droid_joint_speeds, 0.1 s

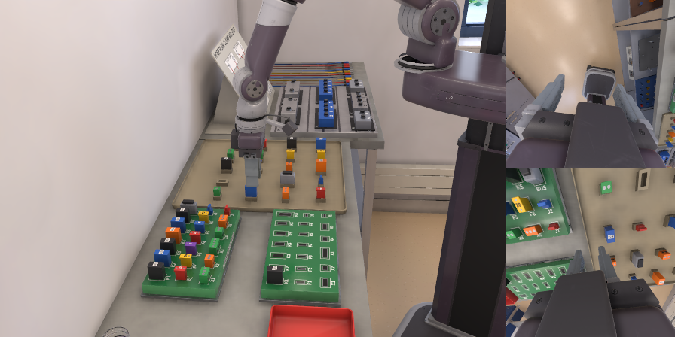R joints 37 47 20 89 0 23 24, 400 -441 91, 1 -1 -100, -87 -49 -1, 30. L joints 1 45 5 88 0 41 -1, 523 195 193, 0 0 -100, 0 -100 0, 94. Torso joints 830. Base. Camera 1205 176 644, -70 -54 -46, -59 81 -4

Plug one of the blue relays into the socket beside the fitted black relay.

[0.29, 0.22, 0.02, -0.15, 0.02, -0.03, -0.32, 0.68, 0.00, 0.01, 0.00, -0.01, 0.00, 0.01, 0.00, 0.00, 0.000, 0.000, 0.000, 0.00]
